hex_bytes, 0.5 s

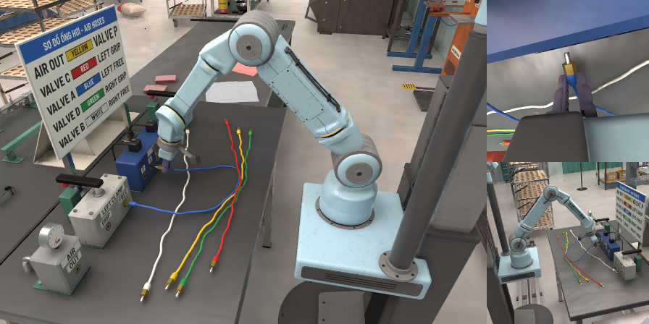R -242 640 877, -26 97 5, 20 0 98, 13. Base. Camera 692, 0 58 82, 100 0 0

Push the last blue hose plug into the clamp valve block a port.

91280183D800800800FFF800800800
